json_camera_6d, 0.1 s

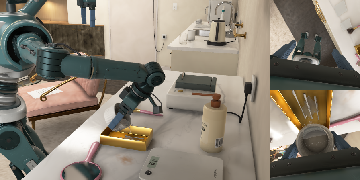R -58 99 987, -55 71 44, -30 32 -90, 89. L -217 -312 1346, 0 94 33, 46 30 -83, 110. Camera 1410, 0 -94 -33
{"right": {"position": [-0.058, 0.099, 0.987], "rotation": [0.777, 0.628, -0.035, -0.299, 0.320, -0.899], "gripper": 0.089}, "left": {"position": [-0.217, -0.312, 1.346], "rotation": [0.886, -0.152, 0.438, 0.464, 0.296, -0.835], "gripper": 0.110}}

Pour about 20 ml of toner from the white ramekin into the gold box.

{"right": {"position": [-0.058, 0.098, 0.986], "rotation": [0.767, 0.642, -0.025, -0.299, 0.322, -0.898], "gripper": 0.079}, "left": {"position": [-0.217, -0.312, 1.346], "rotation": [0.886, -0.152, 0.438, 0.464, 0.296, -0.835], "gripper": 0.110}}
